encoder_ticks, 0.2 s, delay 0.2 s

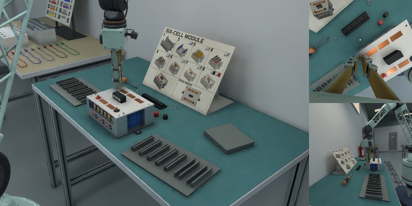R joints 59 28 104 0 47 72, 405 -624 115, 1 -1 -100, -75 66 -1, 14. Torso joints 10. Camera -680 4 668, 71 -53 -46, -60 -80 0
2721,2370,3235,2052,2581,2862,14,10

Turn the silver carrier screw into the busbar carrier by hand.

2729,2387,3204,2045,2601,2862,11,10
